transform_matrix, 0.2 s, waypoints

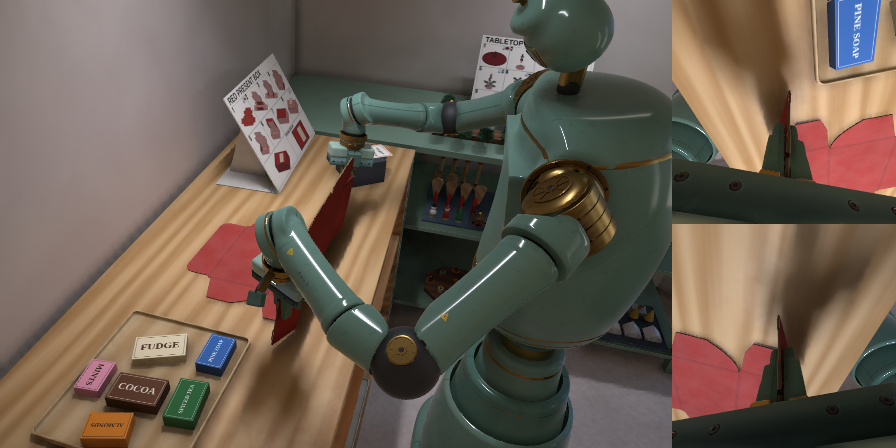R 492 -232 888, 5 18 -98, -90 -42 -12, 3. L 496 245 894, 5 -18 -98, 90 -41 12, 3. Base. Camera 255 945 1597, 17 -81 -56, -97 -25 5
right matrix: 0.432 -0.901 0.046 0.492 -0.890 -0.418 0.181 -0.232 -0.144 -0.119 -0.982 0.888; gripper: 0.003
left matrix: 0.424 0.904 0.050 0.496 0.895 -0.409 -0.179 0.245 -0.142 0.120 -0.983 0.894; gripper: 0.003
base: 0.000 0.000 0.000

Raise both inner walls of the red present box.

right matrix: 0.647 -0.713 0.271 0.502 -0.760 -0.632 0.151 -0.226 0.064 -0.304 -0.950 0.890; gripper: 0.000
left matrix: 0.634 0.732 0.249 0.502 0.772 -0.618 -0.148 0.238 0.046 0.286 -0.957 0.896; gripper: 0.000
